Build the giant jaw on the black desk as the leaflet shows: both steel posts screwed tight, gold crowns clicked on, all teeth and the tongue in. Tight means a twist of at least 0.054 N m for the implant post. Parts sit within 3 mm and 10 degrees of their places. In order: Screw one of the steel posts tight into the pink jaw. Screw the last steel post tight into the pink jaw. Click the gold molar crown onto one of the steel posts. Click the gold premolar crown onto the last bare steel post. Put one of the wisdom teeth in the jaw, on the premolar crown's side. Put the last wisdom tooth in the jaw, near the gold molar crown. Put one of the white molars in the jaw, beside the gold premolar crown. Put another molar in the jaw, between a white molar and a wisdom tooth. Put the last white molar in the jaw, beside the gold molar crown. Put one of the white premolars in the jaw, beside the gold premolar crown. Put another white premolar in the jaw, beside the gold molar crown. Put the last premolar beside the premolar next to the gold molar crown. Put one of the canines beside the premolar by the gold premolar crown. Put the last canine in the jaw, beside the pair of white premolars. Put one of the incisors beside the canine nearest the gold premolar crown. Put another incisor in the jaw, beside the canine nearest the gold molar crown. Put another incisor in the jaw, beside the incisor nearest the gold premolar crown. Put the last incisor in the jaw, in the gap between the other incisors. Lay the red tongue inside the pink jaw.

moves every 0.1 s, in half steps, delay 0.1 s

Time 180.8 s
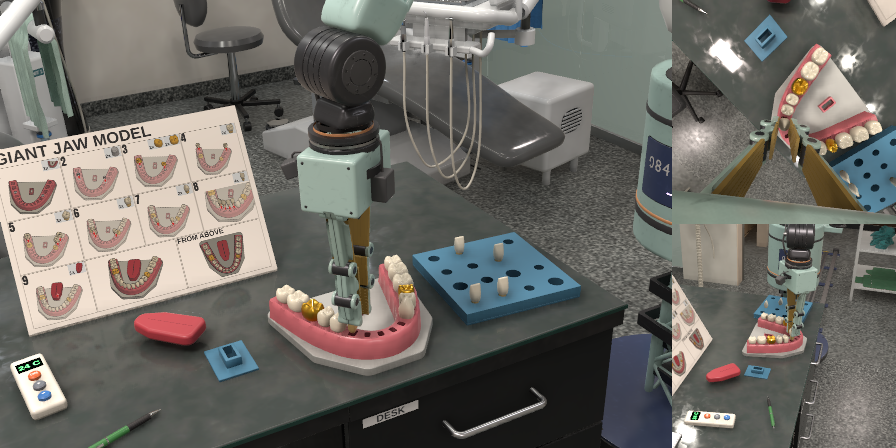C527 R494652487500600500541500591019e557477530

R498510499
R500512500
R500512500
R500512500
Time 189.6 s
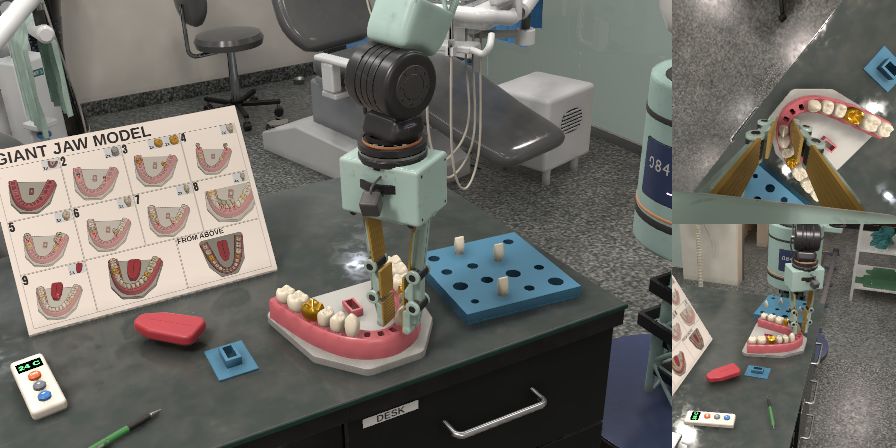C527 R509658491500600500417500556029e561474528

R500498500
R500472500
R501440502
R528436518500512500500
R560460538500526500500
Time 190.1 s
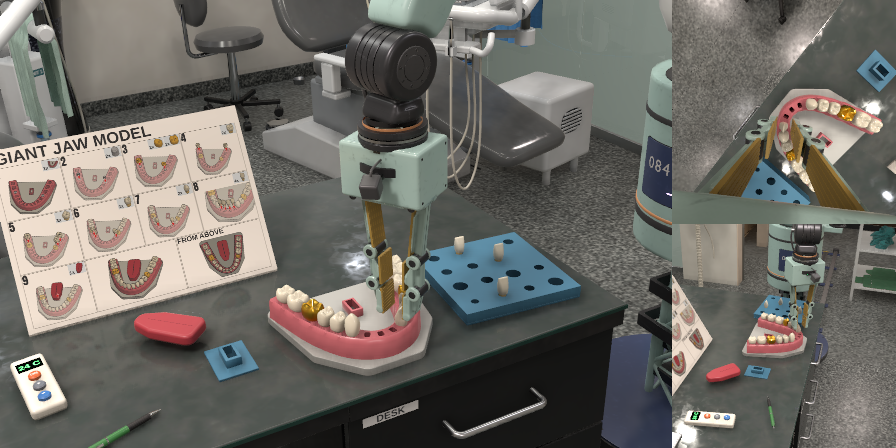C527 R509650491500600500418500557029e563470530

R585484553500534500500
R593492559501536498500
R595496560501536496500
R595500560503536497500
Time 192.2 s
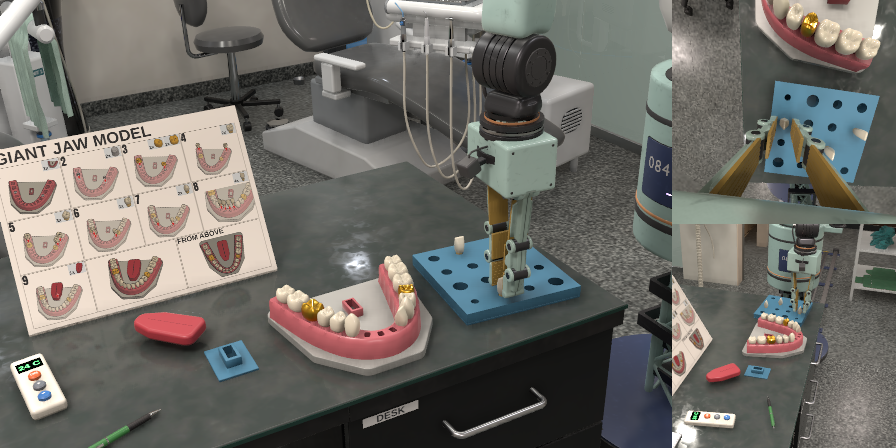C527 R553662518500600500468500595029e570462532

hold
hold
R498500499500500500471
hold
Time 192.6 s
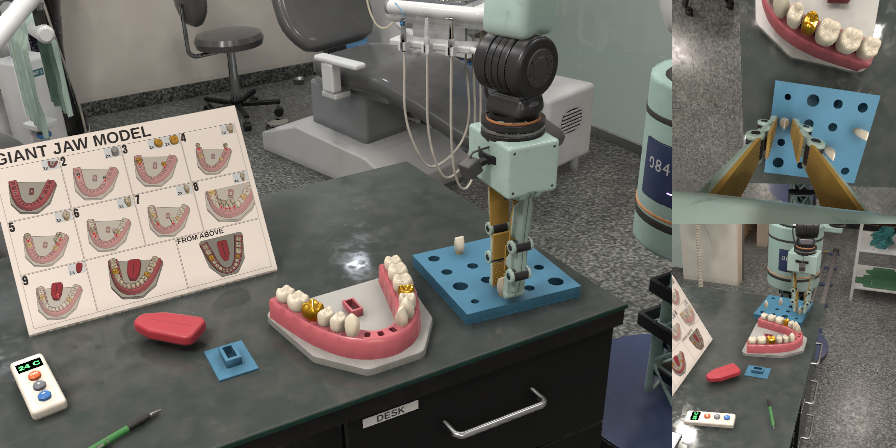C527 R553663518500600500468500595029e570462531

R500500500
hold
hold
hold
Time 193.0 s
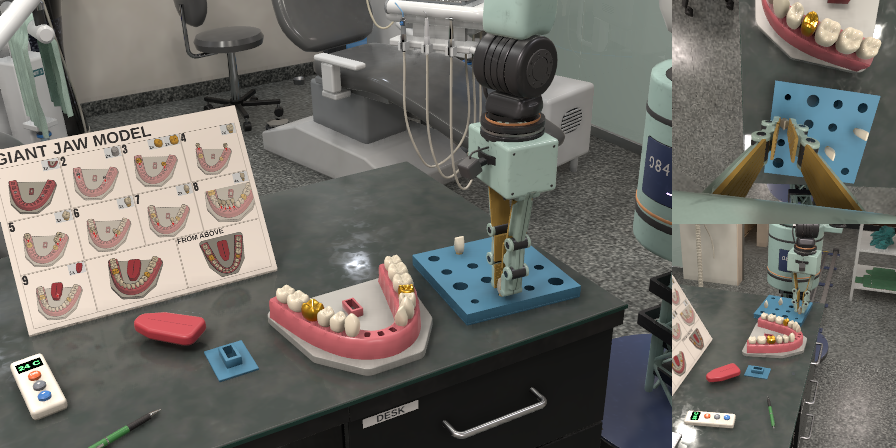C527 R553663518500600500468500595016e570462531

R500484500
R500446500
R493414496500504500500
R477408485500510500500
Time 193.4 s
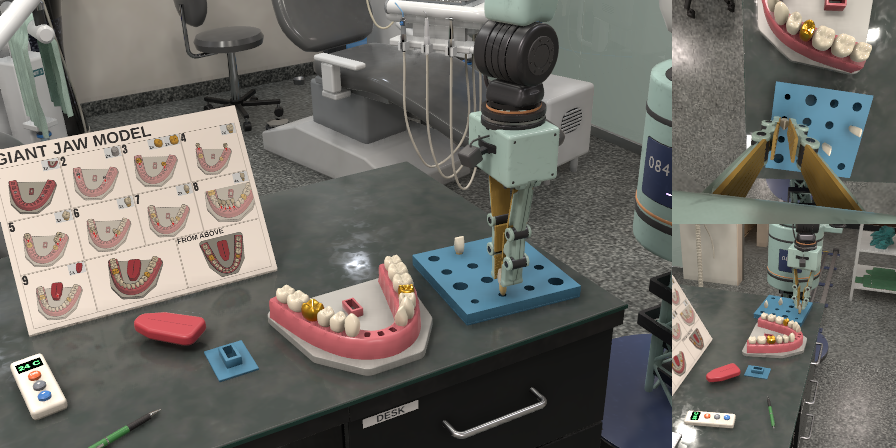C527 R553656518499600500468500595016e573458533

R452426470501518498500
R427450457503520497500
R407468445501520498500
R399486438500520500500
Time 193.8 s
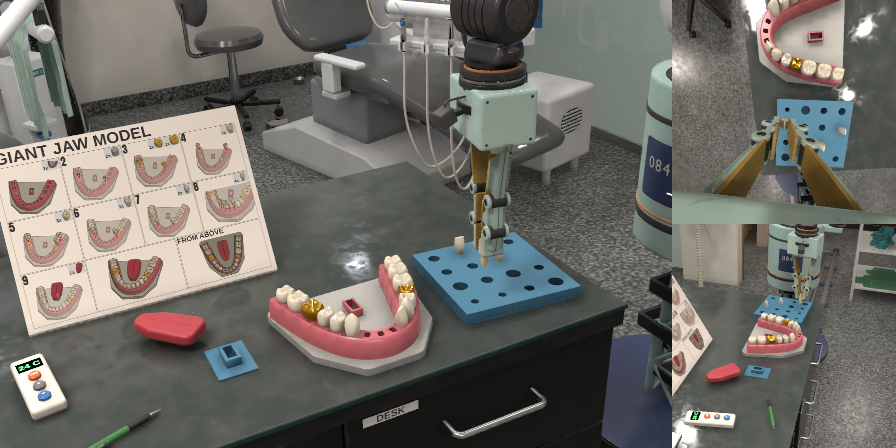C527 R542642512501600501479500598016e580449540

R397494438499522502500
R397502438499522504500
R398504440498520506500
R398506440496520505500
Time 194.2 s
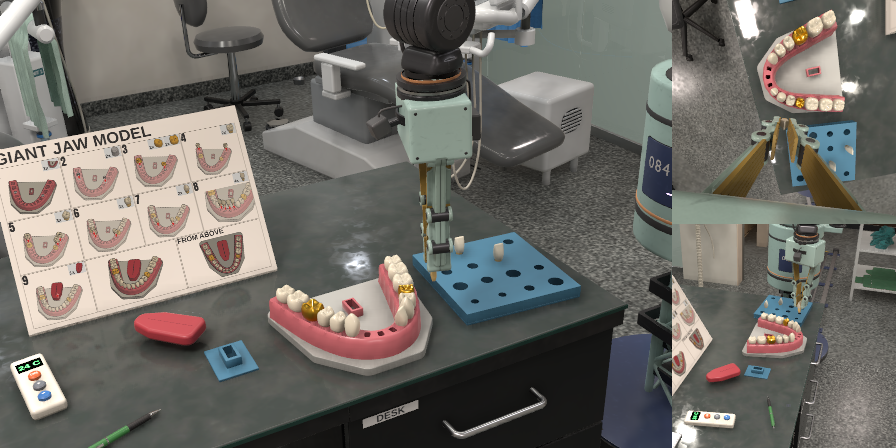C527 R524640501502600502493499600016e573456537

R400510441496522505500
R409518446497522503500
R429532457496518505500
R461554477
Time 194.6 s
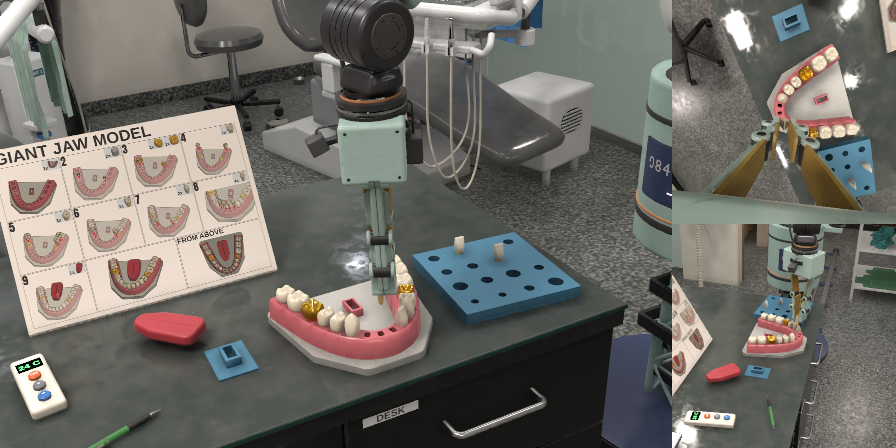C527 R502642488503600501509498600016e565467532

R488558492
R500540500
R504516501499500502500
hold
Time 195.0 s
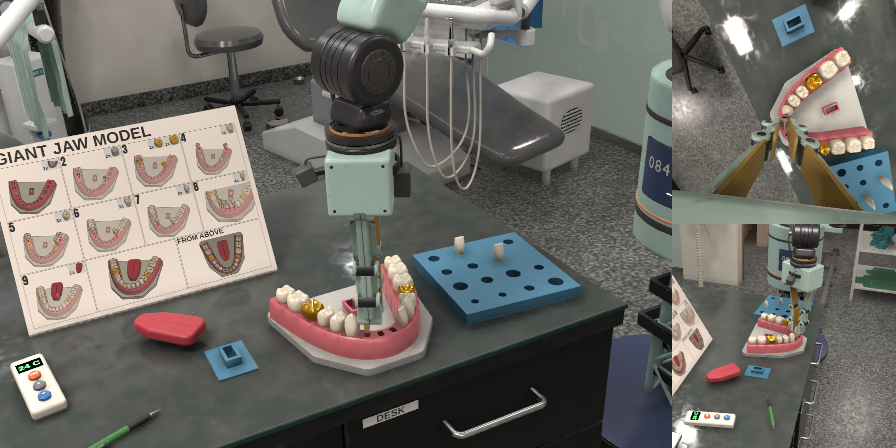C527 R499652486500600500512500599016e559475529

hold
hold
hold
R498504501
R498506501
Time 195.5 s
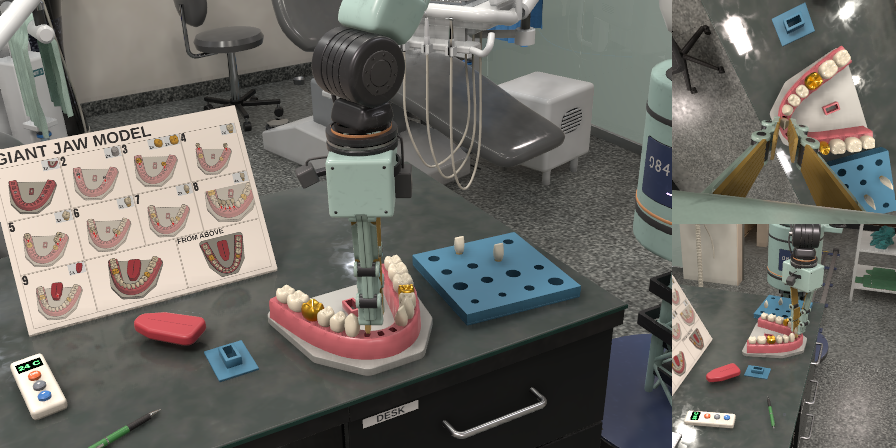C527 R500652486500600500512500599016e560475529

R498510499
R500510500
R500512500
R500512500
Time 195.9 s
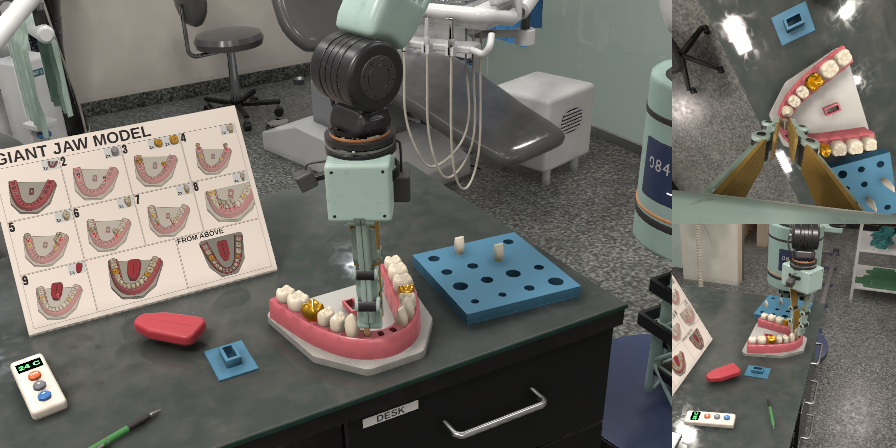C527 R499653486500600500512500599016e559476528

R500512500
R500512500
R500512500
R500514500
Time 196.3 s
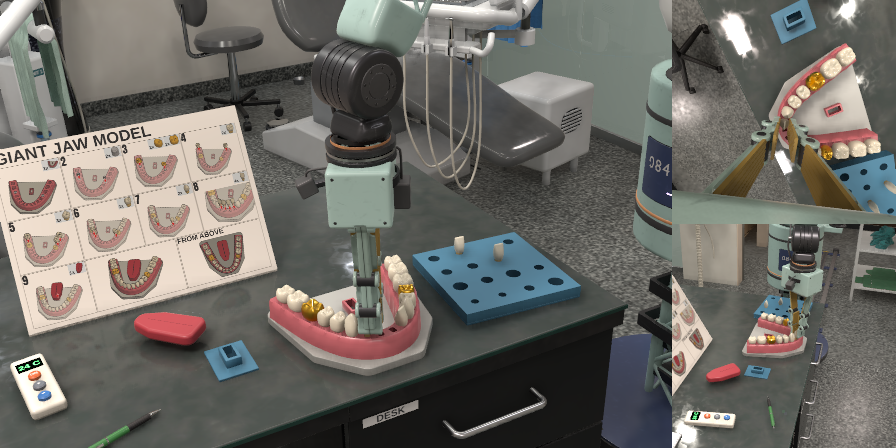C527 R499656486500600500512500599016e558478528

R500512500
hold
R500500500
hold
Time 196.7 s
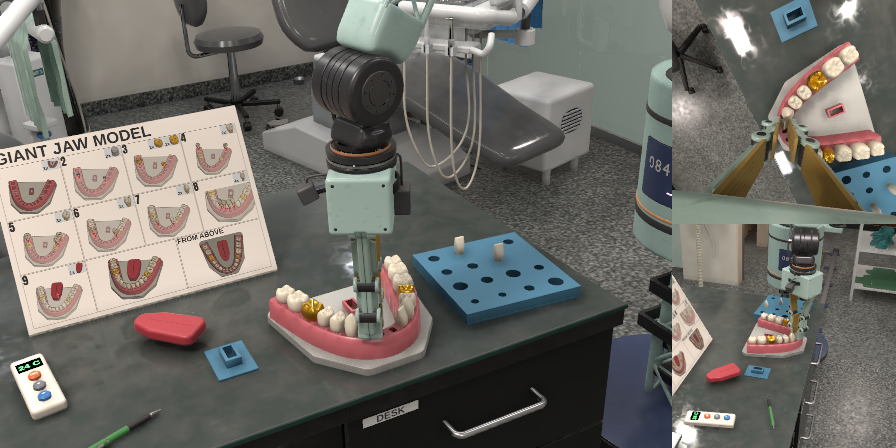C527 R499658486500600500512500599016e557479527

hold
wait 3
R500500500500500500515
R500500500500500500513
hold
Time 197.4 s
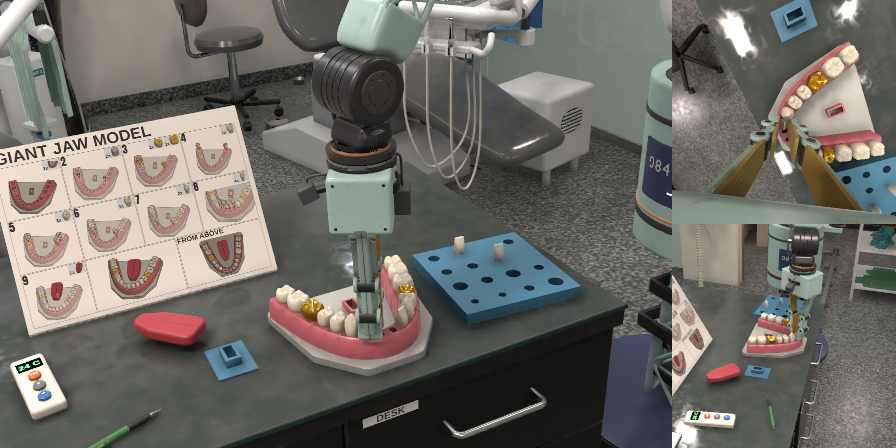C527 R499658486500600500512500599024e557479527

hold
R500496500
R500470500
R503440505
R520438533500494500500
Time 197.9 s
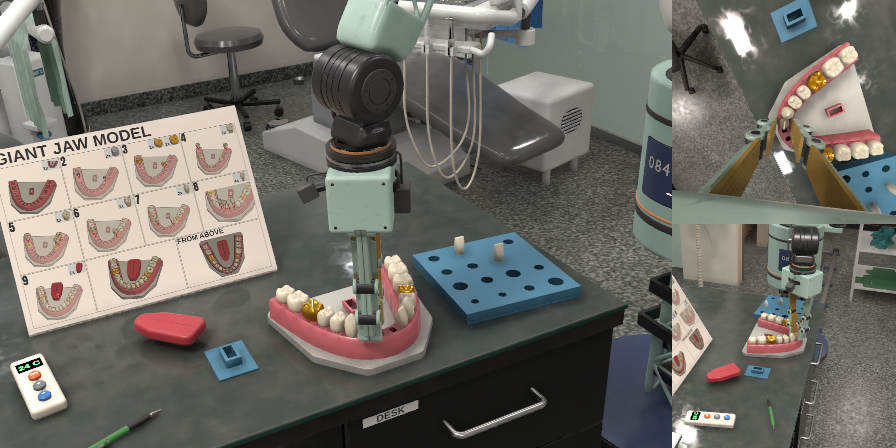C527 R499656486500600500512500599029e558478528

R537462567500486500500
R553486592500482500500
R557492599501484498500
R559496600501484498500
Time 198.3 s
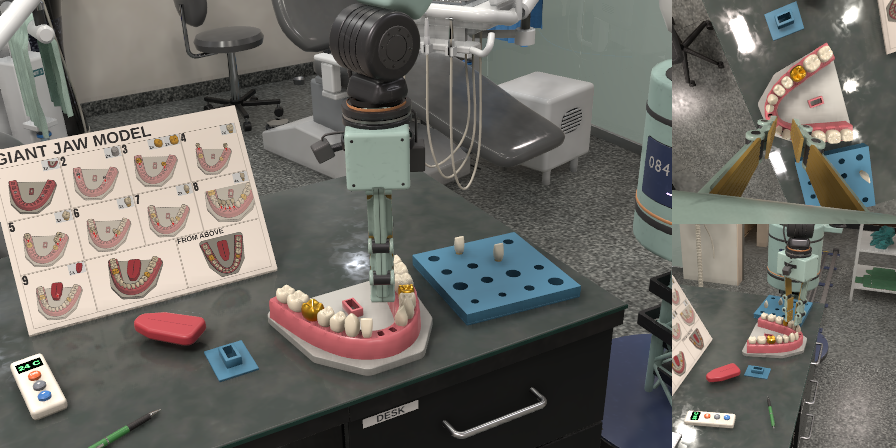C527 R506647497499600499504501600029e563466536

R557500599503482497500
R559500602503482497500
R557500601503482497500
R559500602503484497500
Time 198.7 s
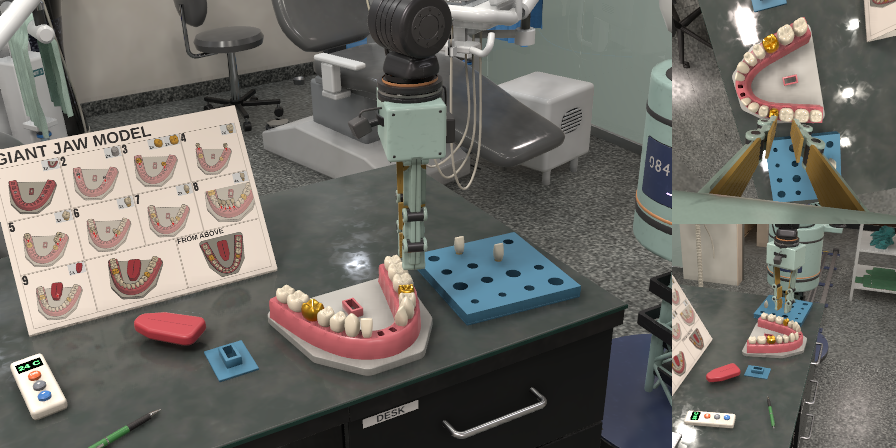C527 R518646518499600498491501600029e566457547

R559502600505484497500
R559508600505482497500
R556512597505482497500
R549528584503484497500
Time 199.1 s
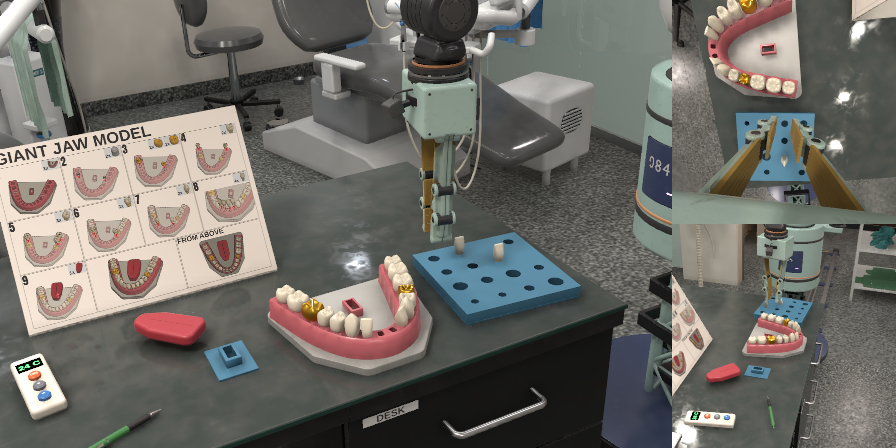C527 R530647539498600499479501598029e567451557

R541540568503484497500
R524536540
R511518513503496497500
R500504500
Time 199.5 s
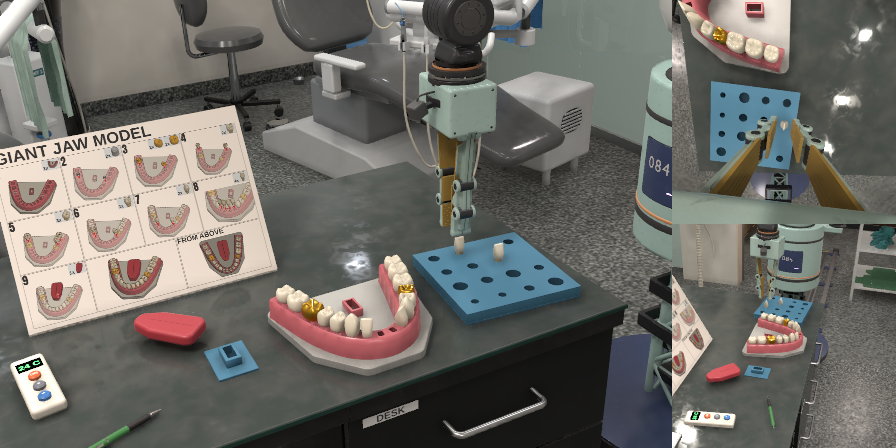C527 R538653553499600499469501595029e562453563

R498502499
hold
hold
R500534500502498501500
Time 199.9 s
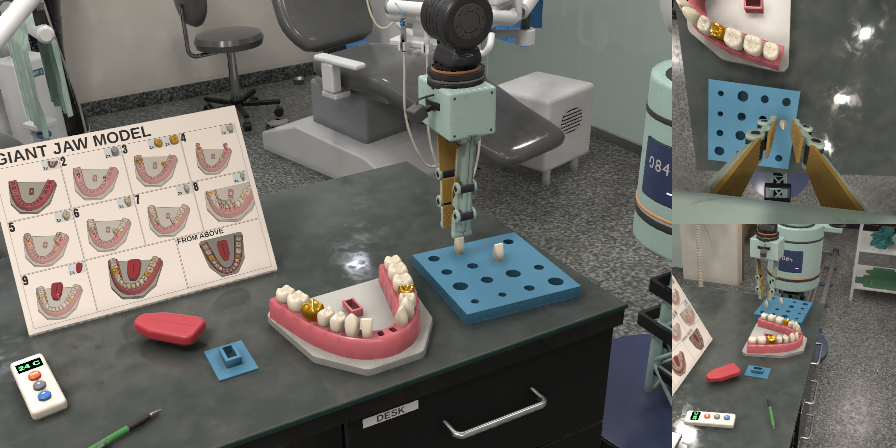C527 R538654553500600500468500595029e562454563

R500560500
R500556500500498500500
R502524501
hold
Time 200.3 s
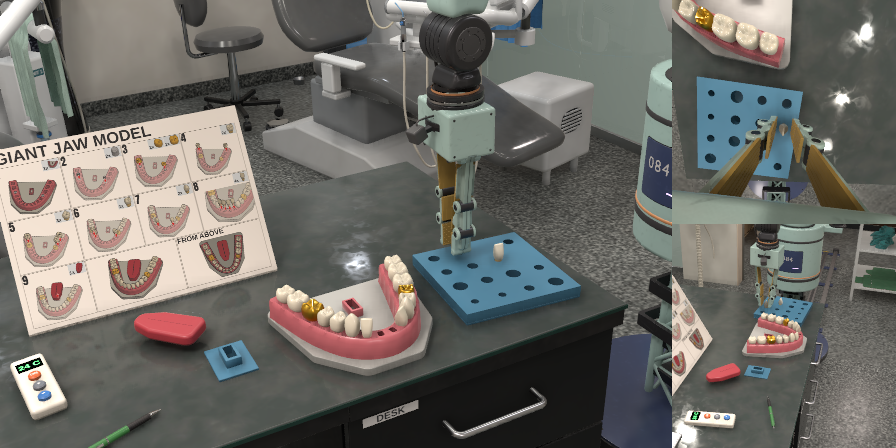C527 R538662553501600501468500595029e555461560

hold
R499500502
hold
hold
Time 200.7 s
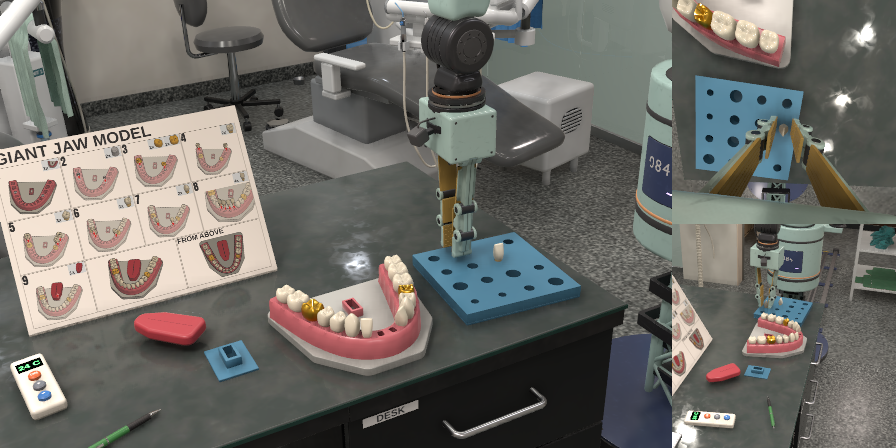C527 R538663553500600500467500594029e555462560

hold
R500500500500500500471
hold
hold
hold
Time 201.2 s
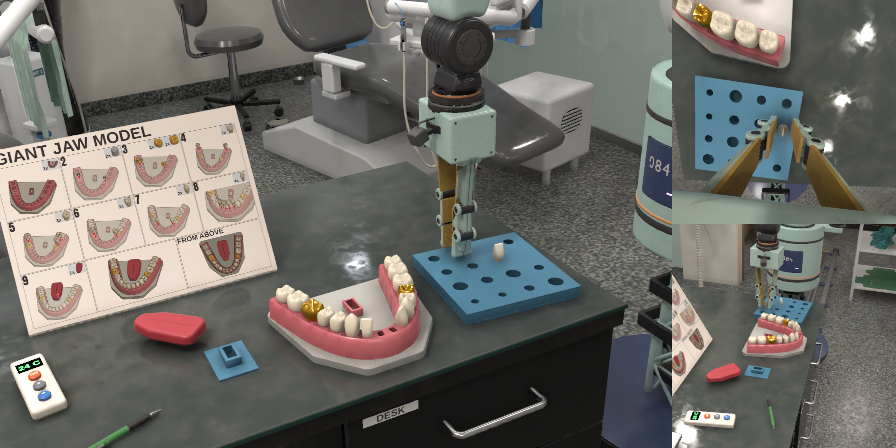C527 R538663553500600500467500594028e555462560

hold
hold
R500478500
R500438500
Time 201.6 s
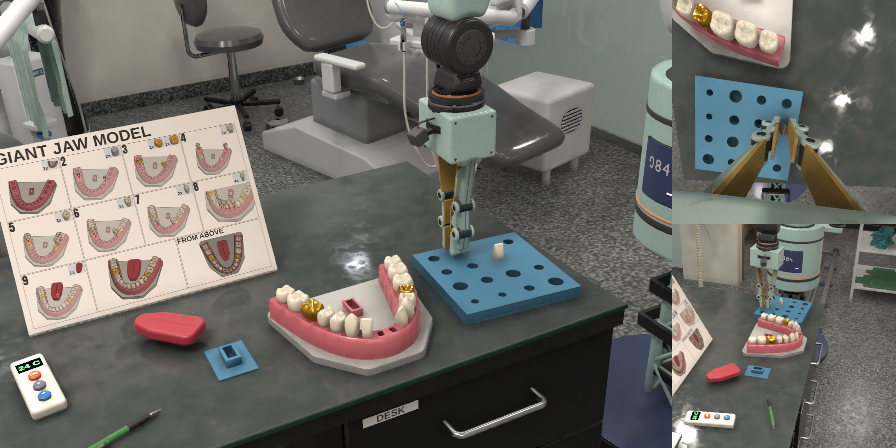C527 R538663553500600500467500594016e555462560

R496410491500498500500
R487410471500494500500
R474432445501490498500
R462452421501488496500
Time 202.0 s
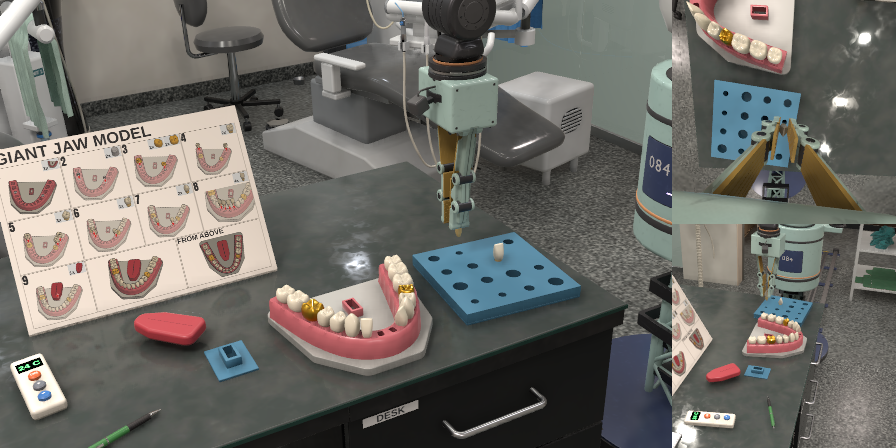C527 R537648551499600499465500594016e566450563

R452472405501488498500
R448488396500488500500
R449496394498488501500
R447500394498488501500
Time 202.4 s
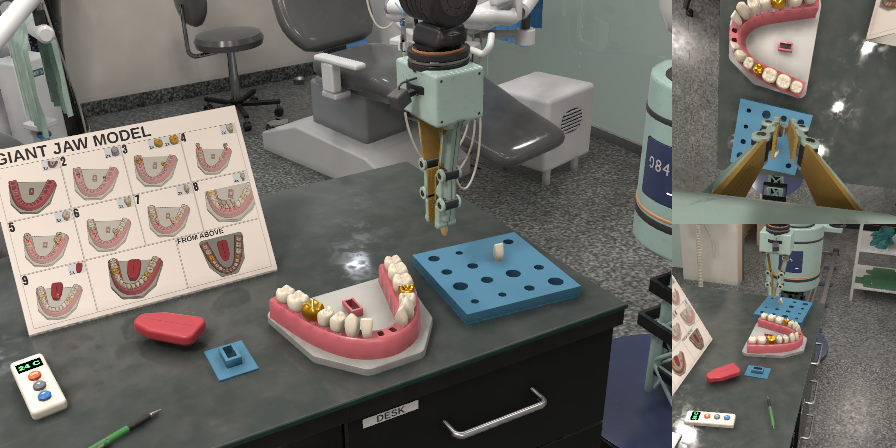C527 R528641533501600502458499591016e571449555

R448500396496490501500
R449502394495490503500
R450504397495488503500
R449506394495488503500
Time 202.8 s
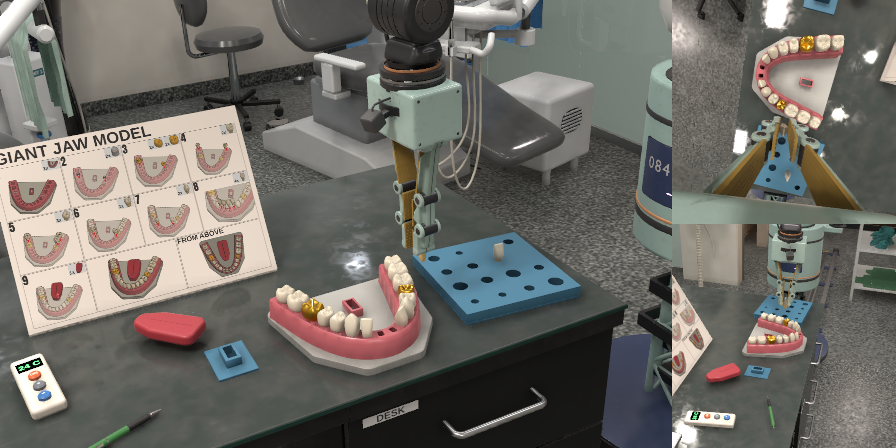C527 R517640512501600502451499587016e569456543

R451512401496488501500
R454518410495488503500
R466536435495490503500
R484554467
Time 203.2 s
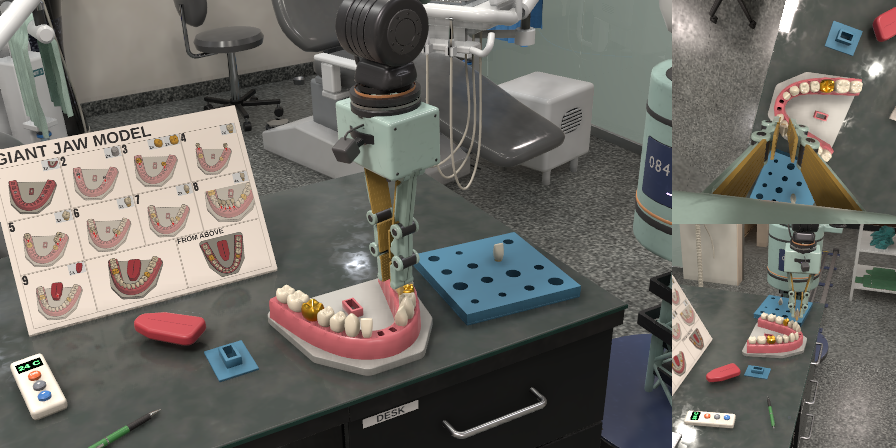C527 R507642492502600502443499582016e566465533

R496556493
R501534502
R501512502
hold
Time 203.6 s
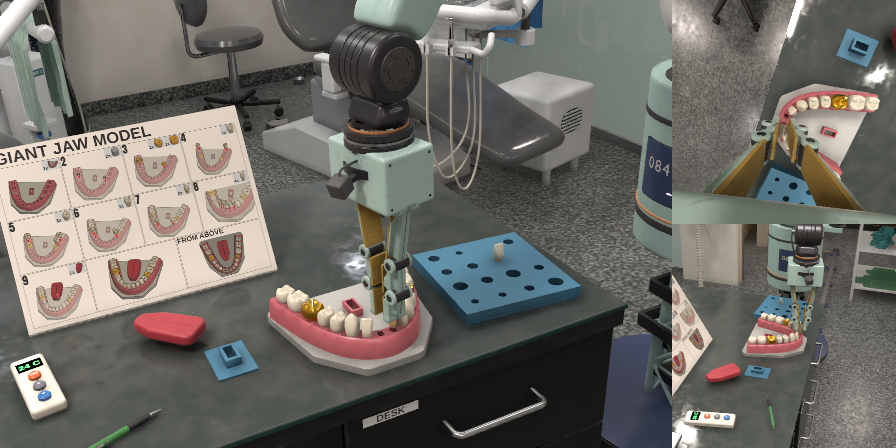C527 R505652487501600500442500581016e562472529

hold
hold
hold
R498502499
R498506499502502501500
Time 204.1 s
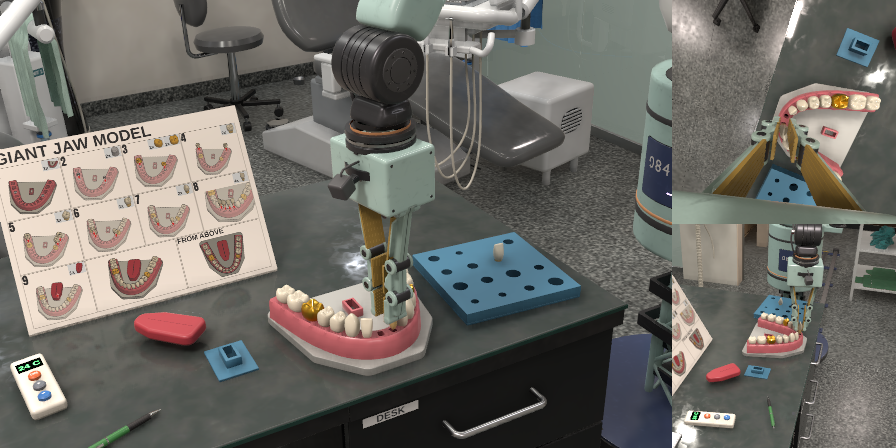C527 R506652488500600500442500581016e562472529

R500510500
R500512500
R500512500
R500512500
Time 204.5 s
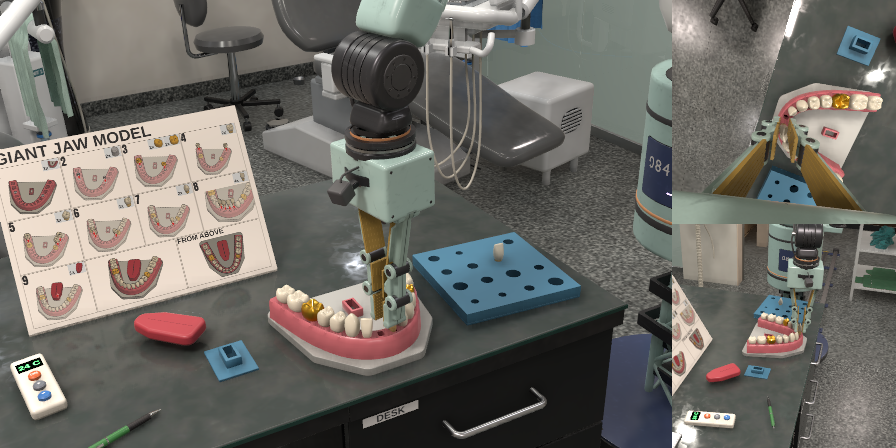C527 R505654488500600501442500582016e561474528

R502512501
R500512500498500501500
R500512500
R500512500
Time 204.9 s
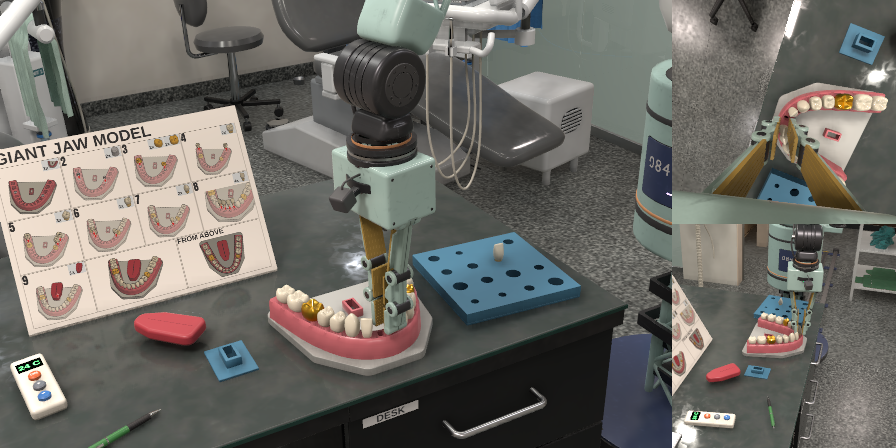C527 R505657488500600500442500582016e560475527

R500510500
hold
hold
R500500500
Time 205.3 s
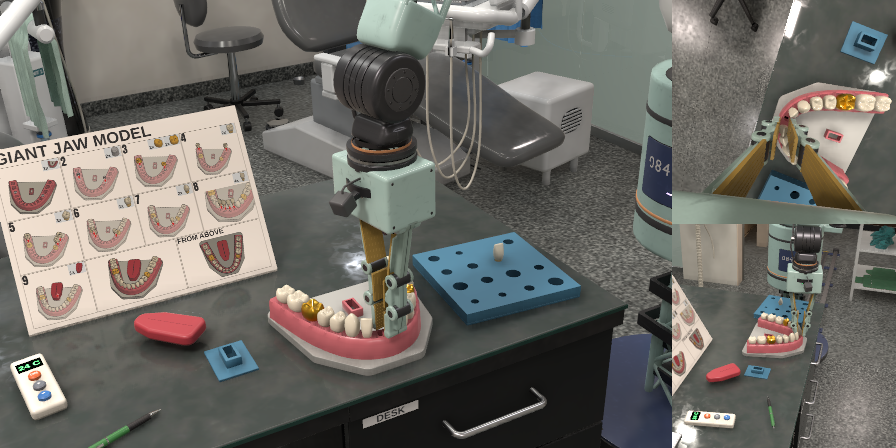C527 R506658488500600500442500582016e560476527

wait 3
R500500500500500500515
R500500500500500500513
hold
hold
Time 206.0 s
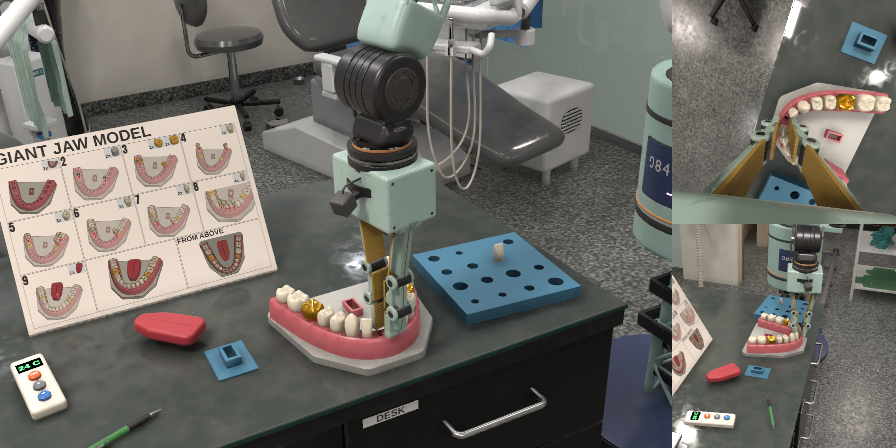C527 R505658488500600500442500582024e560476527

hold
hold
R500492500
R500462500
R505436505500496500500
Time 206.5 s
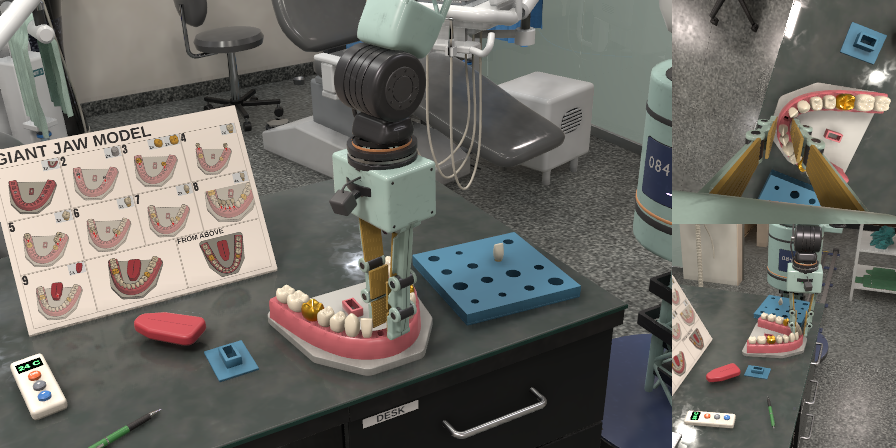C527 R506657488500600500442500582029e560476527

R528442533500478500500
R555470563502460499500
R570488582502450499500
R574492585501448498500
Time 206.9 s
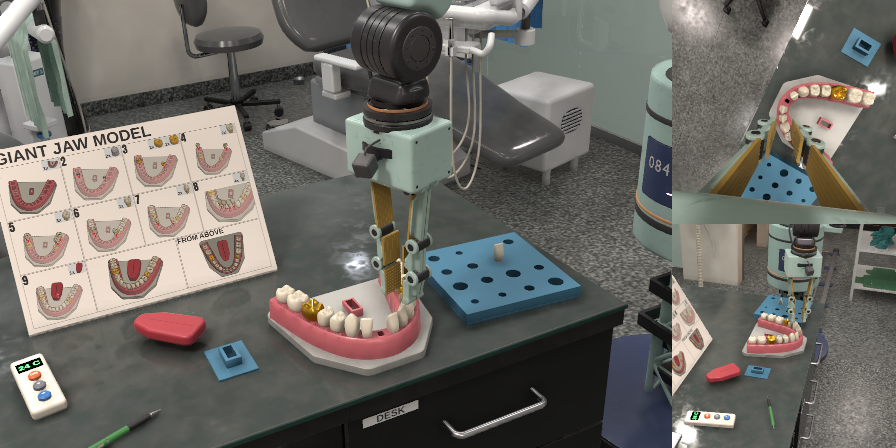C527 R513647496499600500428500569029e566465533

R575498588501448498500
R575500589503450497500
R575500588503450497500
R575500588503450497500
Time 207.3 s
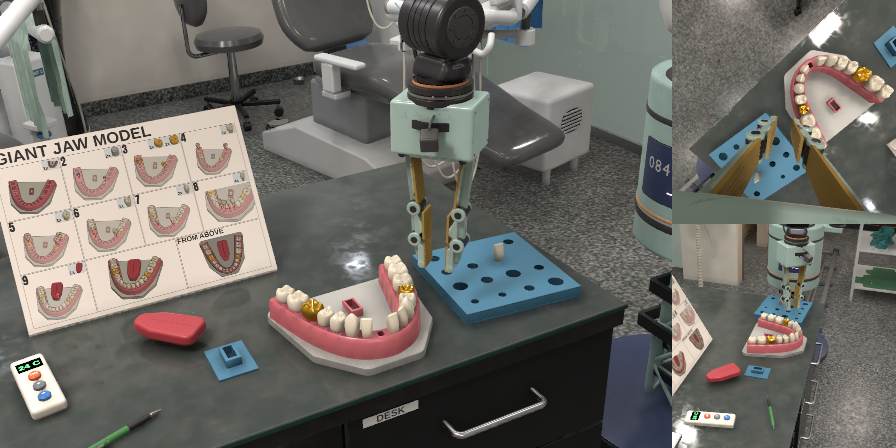C527 R528646514498600499408499539029e571456541

R575502588505450497500
R573504587505450497500
R574508585503448497500
R570516582503450497500
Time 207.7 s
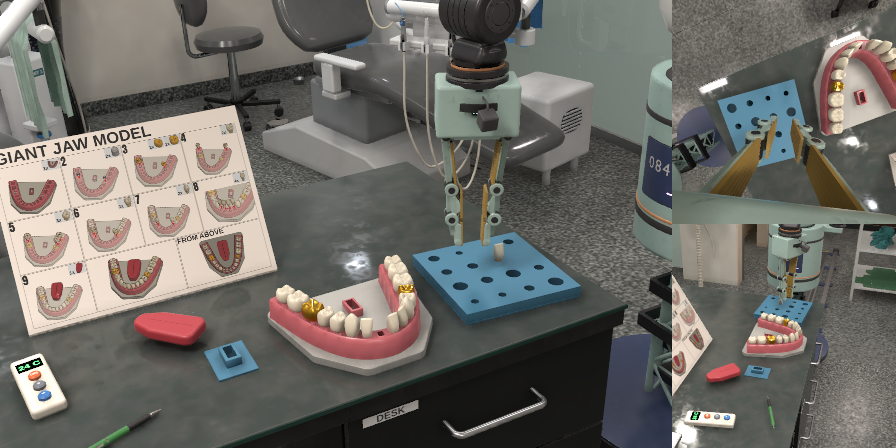C527 R543647532498600499400498503029e574450549

R561530571503450497500
R548540553503454497500
R527532528503472497500
R510516509503490497500
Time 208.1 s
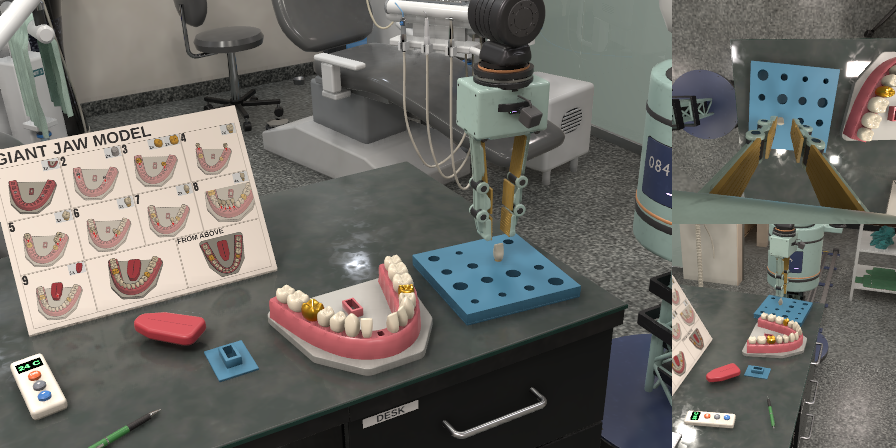C527 R554653545499600499405498470029e570450553

hold
hold
hold
hold
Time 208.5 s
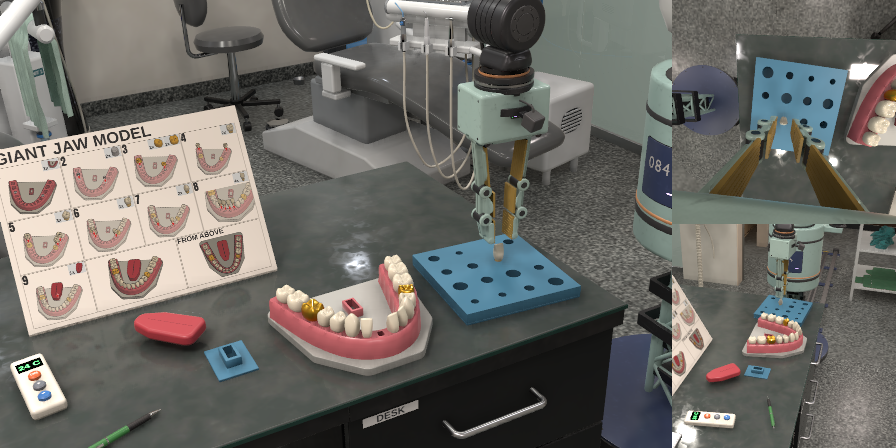C527 R555654545500600500405500468029e568452552

R500512500500502500500
R502524501500504500500
R502524501
R502514501
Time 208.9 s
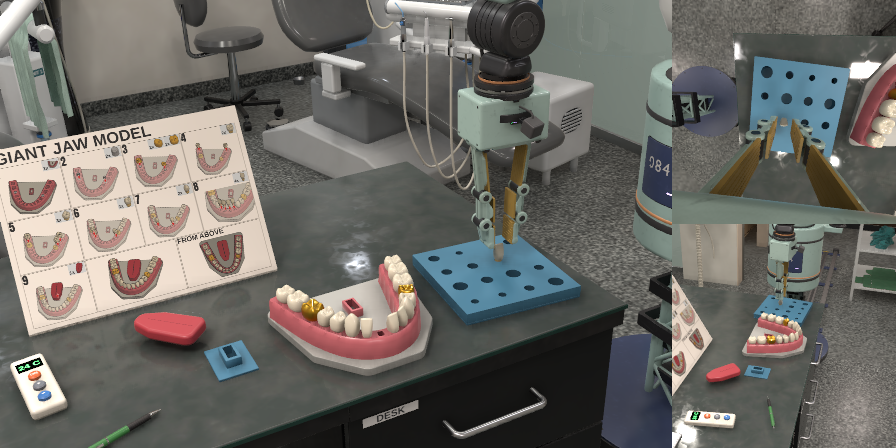C527 R555657545500600500405500470029e566454551

R500504500
hold
hold
hold
R500500500500500500471
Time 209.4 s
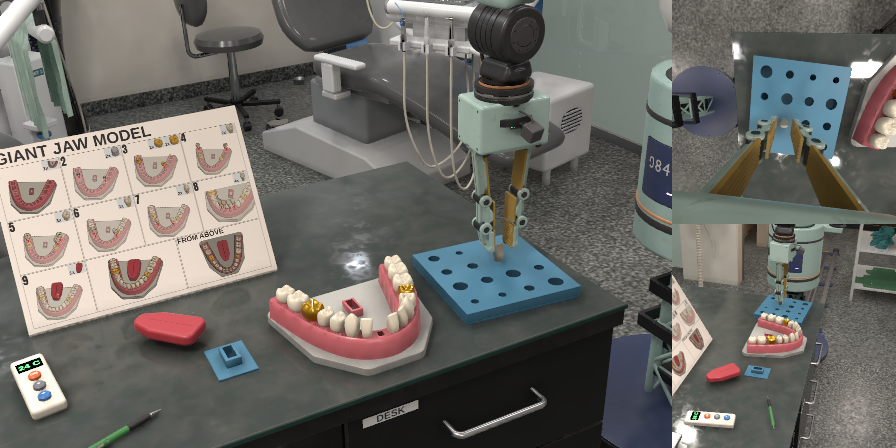C527 R555658545500600500405500470029e565456551

hold
hold
hold
hold
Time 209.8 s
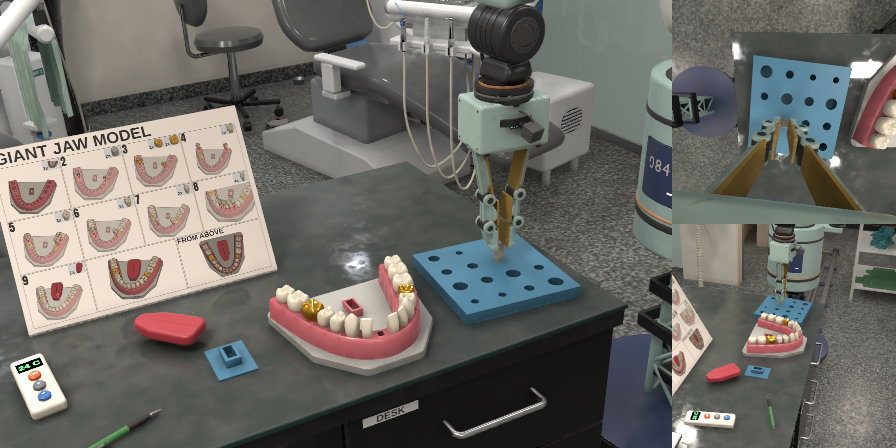C527 R555658545500600500405500470014e565456551

hold
R500478500
R500440500
R493412494
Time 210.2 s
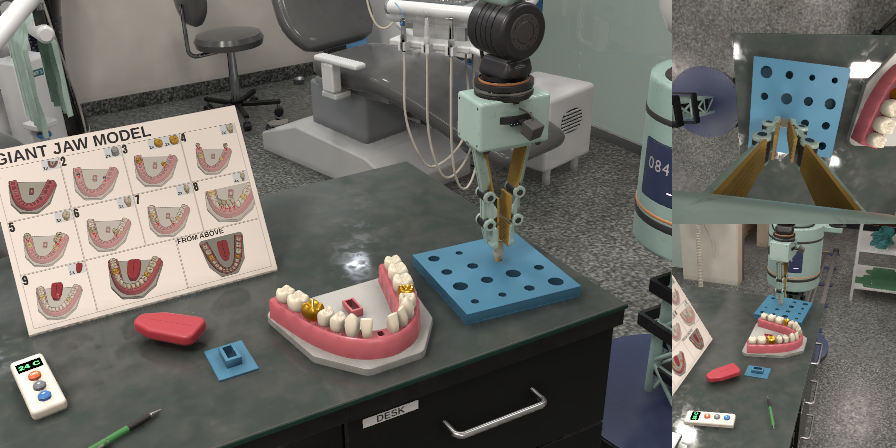C527 R555655545500600500405500470014e566455551

R483412481
R466434459501502498500
R446454439
R434472425501502498500
